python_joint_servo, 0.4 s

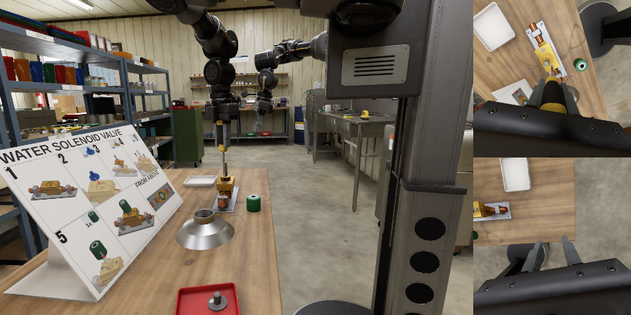R joints 101 53 -114 139 -68 -19 150, 403 -296 203, 23 9 -97, 37 -93 0, 38. L joints 102 4 -111 110 -67 4 79, 429 41 200, 0 1 -100, -89 45 0, 29. Torso joints 803. Camera 138 759 336, 31 -92 -23, -95 -32 -3
right.servo_j([1.765, 0.927, -1.989, 2.434, -1.188, -0.337, 2.626])
right.gripper.move(0.038)
left.servo_j([1.776, 0.062, -1.943, 1.925, -1.176, 0.074, 1.373])
left.gripper.move(0.029)
torso.move(0.803)

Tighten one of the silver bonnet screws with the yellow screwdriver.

right.servo_j([1.764, 0.927, -1.989, 2.431, -1.187, -0.336, 2.623])
left.servo_j([1.831, 0.037, -2.034, 1.936, -1.066, 0.087, 0.421])
left.gripper.move(0.000)
